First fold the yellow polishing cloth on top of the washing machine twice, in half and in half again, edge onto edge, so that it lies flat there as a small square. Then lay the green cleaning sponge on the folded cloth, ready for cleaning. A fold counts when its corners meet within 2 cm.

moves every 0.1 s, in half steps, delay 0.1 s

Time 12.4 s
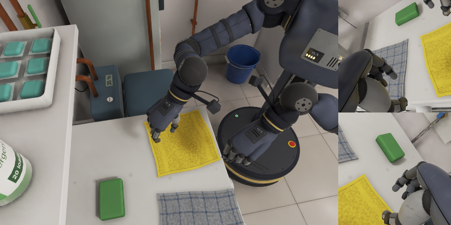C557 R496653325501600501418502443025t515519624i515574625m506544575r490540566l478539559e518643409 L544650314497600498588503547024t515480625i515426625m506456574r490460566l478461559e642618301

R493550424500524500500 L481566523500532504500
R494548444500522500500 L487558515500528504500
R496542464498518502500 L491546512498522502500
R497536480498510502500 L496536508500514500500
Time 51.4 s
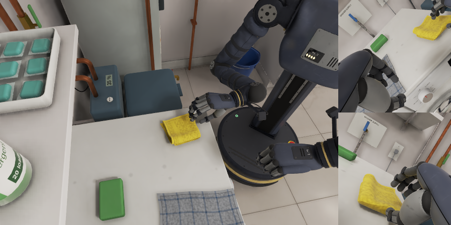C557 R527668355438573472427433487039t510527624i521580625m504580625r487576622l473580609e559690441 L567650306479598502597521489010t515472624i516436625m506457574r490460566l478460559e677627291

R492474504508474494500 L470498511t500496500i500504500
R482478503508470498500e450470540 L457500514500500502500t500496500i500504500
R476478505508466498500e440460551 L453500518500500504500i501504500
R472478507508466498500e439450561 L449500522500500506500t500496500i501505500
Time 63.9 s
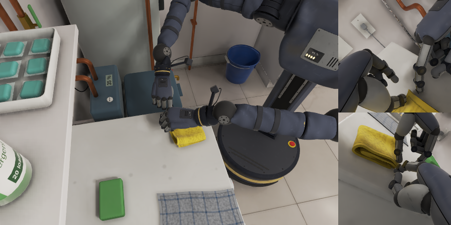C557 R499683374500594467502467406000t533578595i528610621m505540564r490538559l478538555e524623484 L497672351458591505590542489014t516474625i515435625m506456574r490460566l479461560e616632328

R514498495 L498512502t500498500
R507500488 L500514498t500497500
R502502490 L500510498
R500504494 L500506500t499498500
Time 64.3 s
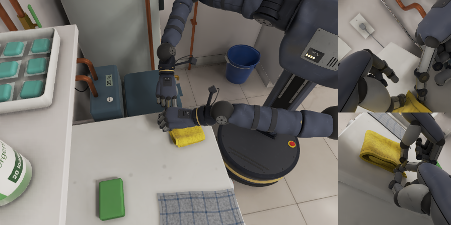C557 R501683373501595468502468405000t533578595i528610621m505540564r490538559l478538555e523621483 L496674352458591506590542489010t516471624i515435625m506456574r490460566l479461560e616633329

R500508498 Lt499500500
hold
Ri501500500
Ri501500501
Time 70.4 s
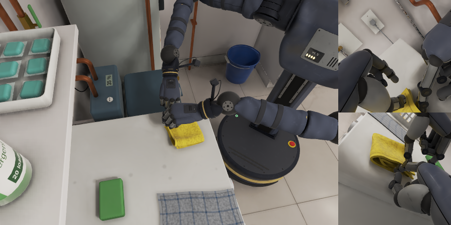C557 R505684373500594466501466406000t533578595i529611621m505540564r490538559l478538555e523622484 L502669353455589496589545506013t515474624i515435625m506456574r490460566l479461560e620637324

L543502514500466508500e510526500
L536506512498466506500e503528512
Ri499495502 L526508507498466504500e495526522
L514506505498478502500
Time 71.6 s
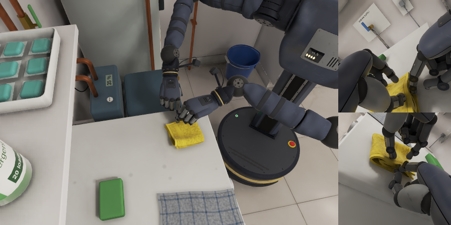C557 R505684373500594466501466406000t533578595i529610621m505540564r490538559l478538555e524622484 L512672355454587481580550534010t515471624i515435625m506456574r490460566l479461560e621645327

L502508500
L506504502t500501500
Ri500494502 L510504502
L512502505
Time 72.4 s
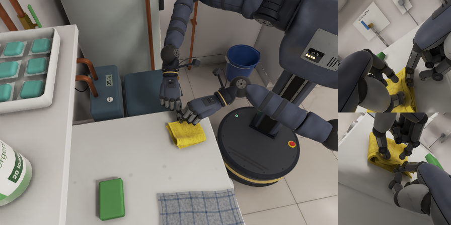C557 R505684373500594466501466406000t533578595i529610621m505540564r490538559l478538555e524622484 L515673356454587481580550534008t516469624i515435625m506456574r490460566l479461560e623646326

Lt499507501
hold
Ri499495502 Lt499506501
L500502500
L504502500t499506501
L510502502500498500500
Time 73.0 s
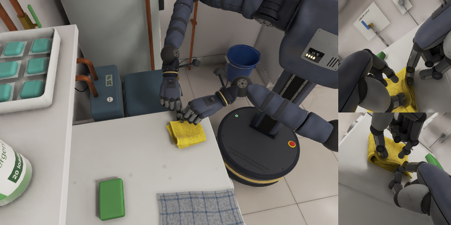C557 R505684373500594466501466406000t533578595i529610622m505540564r490538559l478538555e524622484 L516673356454587481580550534010t515471624i515435625m506456574r490460566l479461560e623647326

L514502503
L516502505
Ri498495501 L518502505t499506501
L516502505e508500490
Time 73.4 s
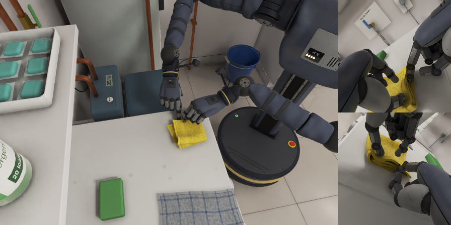C557 R505684373500594466501466406000t533578595i529610622m505540564r490538559l478538555e524622484 L519673357454587480580550534011t515471624i515435625m506456574r490460566l479461560e625648325

L510502502e504496492
hold
L500502500500500500500
Lt499505501
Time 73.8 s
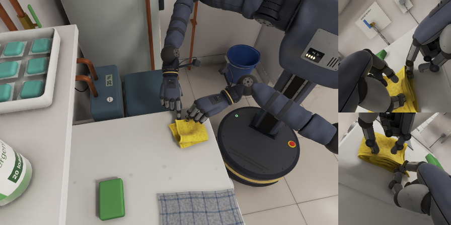C557 R505684373500594466502466406000t533578595i529610621m505540564r490538559l478538555e524622484 L520673358454587480580550534012t515472624i515435625m506456574r490460566l479461560e625647324

L500500500
L500494500
L498486498500502500500
L486476493500514500500
Ri499496502 L469466485500526498500t499502501
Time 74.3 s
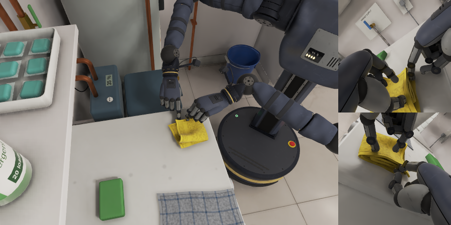C557 R505684373500594466502466406000t533578595i528610621m505540564r490538559l478538555e524622484 L519670357454587482581550531015t514476625i515435625m506456574r490460566l479461560e626645323

L449468478500532498500t500497500
L435478475502532498500t501495499
Ri500496502 L431490479502532498500e478450503
L433500485502534496500
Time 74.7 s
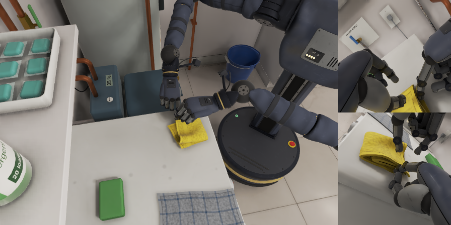C557 R505684373500594466501466406000t533578595i528610622m505540564r490538559l478538555e524622484 L507666353453588494587548511012t515472625i515435625m506456574r490460566l479461560e623636321

L442510494500534496500
L454516498500532498500e473464525
L472516501500530500500e479474519
Ri499497501 L486516501500528500500e489488514
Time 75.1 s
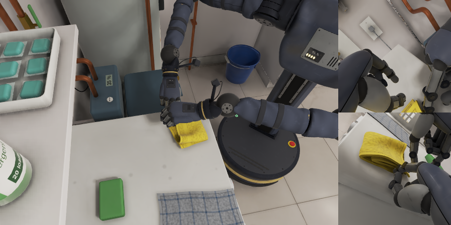C557 R505684373500594466501466406000t533578595i529609622m505540564r490538559l478538555e524622484 L497668353455589505588546490011t515472624i515435625m506456574r490460566l479461560e617627325

L494514502500522500500
hold
Ri500497500
hold
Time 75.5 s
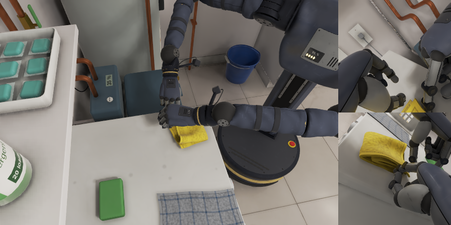C557 R505684373500594466501466406000t533578595i529610622m505540564r490538559l478538555e524622484 L496670353455589509587546481011t515472624i515435625m506456574r490460566l479461560e616627327

L500500500
hold
L496504500
L486510497
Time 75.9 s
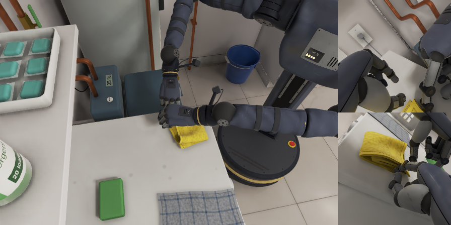C557 R505684373500594466501466406000t533578595i529610621m505540564r490538559l478538555e523621484 L496670353455589509587546481011t515472624i515435625m506456574r490460566l479461560e616628327

Ri500496502 L482512497502500498500
L488508497
L498504500500500500500
Ri499496502
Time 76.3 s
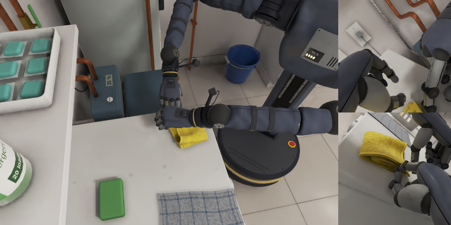C557 R505684373500594466501466406000t533578595i529610621m505540564r490538559l478538555e524622484 L494672353456589510587545482011t515472624i515435625m506456574r490460566l479461560e614630331

hold
hold
R500504502504498500500 L500490498t500502500i500497500
R498502504506498498500 L506480498t500511500i500489500
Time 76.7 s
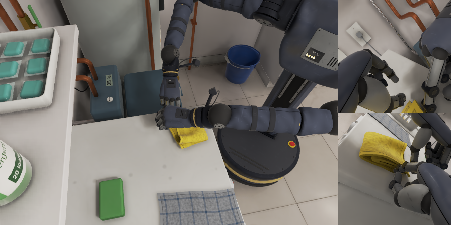C557 R505684373500594467502467406000t533578595i529611621m505540564r490538559l478538555e524622484 L494671353456589510587545482012t515472624i515435625m506456574r490460566l479461560e614629330

R498500508 L520472497498494500500t500514500i500486500
R495498512i499495501 L536470502500490500500t500511500e528472451
R489496514i499495501 L552474508500488500500e536500447
R481496513 L563482515500484500500e544524450
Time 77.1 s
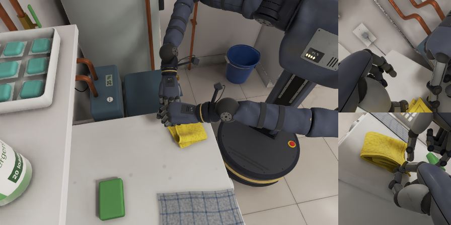C557 R503683376501595468502468405000t533578595i528608622m505540564r490538559l478538555e525624485 L501666353455589506588545487031t515485625i515421625m506457574r490460566l479461560e619625321

R472498507i500497501 L571488519500482500500e548538456
R458500498i500499501 L575496523502482500500e544534464
R452502492 L571510525500484500500e535532475
R456502488i499500500 L561522523500486500500e529536485
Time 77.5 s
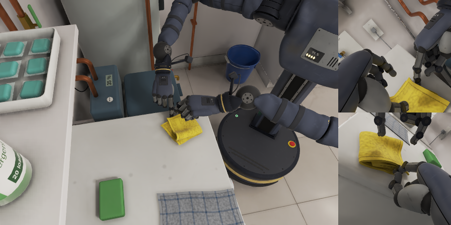C557 R494683375502595468502468405000t533578595i529608622m505540564r490538559l478538555e522620482 L518665358454589500589546499032t515486625i515421625m506457574r490460566l479461560e629633313

R460502488i500500499 L551528520500488498500
R468502489 L535530514500492498500
R483502487i500501500 L522528511500496500500
R492502492 L510520506
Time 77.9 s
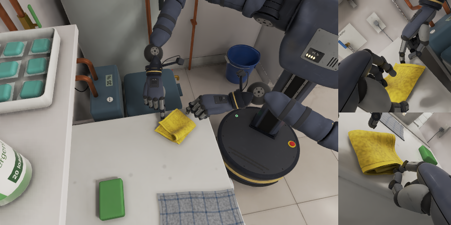C557 R489683373501595469502469405000t533578595i529609621m505540564r490538559l478538555e517609473 L525670361454589498589546504032t515486625i515421625m506457574r490460566l479461560e633640313

hold
hold
hold
R502496500498500502500 L498496502500498500500
R502492502 L494494504
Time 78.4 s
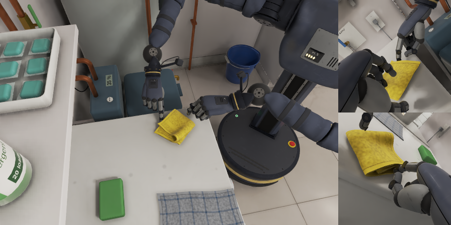C557 R489683373501595469502468405000t533578595i529610622m505540564r490538559l478538555e517609473 L525671361454589498589546505032t515486625i515421625m506457574r490460566l479461560e633641313

R498490506e505514514 L488494511500496502500
R492490510504500500500i500501500e505512512 L483494517500496506500
R483490513508502500500e506502506 L477496525500494508500
R476490511510502500500 L469496527500492510500
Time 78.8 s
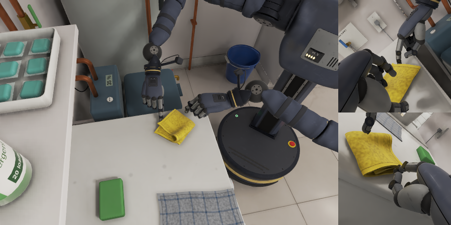C557 R487681375500595470502470405000t533578595i529610622m505540564r490538559l478538555e518611476 L521670365451587496587549508032t515486625i515421625m506457574r490460566l479461560e629643317

R464490494514500501500 L465498529500492510500
R457492474516500501500e471450431 L461500524498492510500
R460494452516500501500e470456415 L461502520498492510500
R470500443514500499500 L463504516500494510500
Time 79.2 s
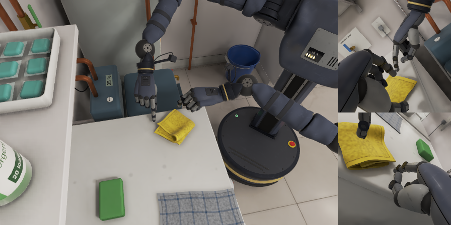C557 R478680371500598481502481402000t533578595i529610622m505540564r490538559l478538555e513602463 L513670370446584492583555512032t515486625i515421625m506457574r490460566l479461560e623646326

R486500445510500500500 L469508513500496508500
R500500458e490496458 L478508507500496506500
R503498478e495504482 L488506505
R502500494500500500500e498502494
